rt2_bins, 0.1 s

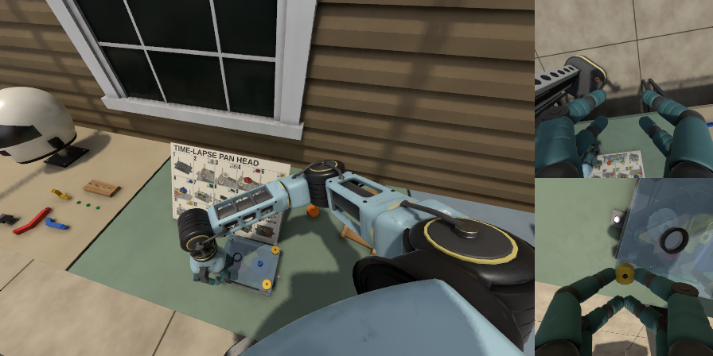R 330 8 88, -12 5 -99, -47 -88 1, 18, tips 19 -16 131, 19 18 131, -19 6 127, -19 -6 127. L 236 472 371, 0 0 -100, 82 57 0, 40, tips 19 28 131, 19 -28 131, -19 -28 131, -19 27 131. Base. Head -30 48. Camera 121 -38 675, 58 -34 -74, -50 -87 0

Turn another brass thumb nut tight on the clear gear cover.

0 130 129 128 127 128 86 248 128 127 128 128 129 128 128 129 128 128 127 128 128 128 128 128 128 128 163 128 128 128 128 128 128 128 128 128 128 128 128 128 128 128 128 128
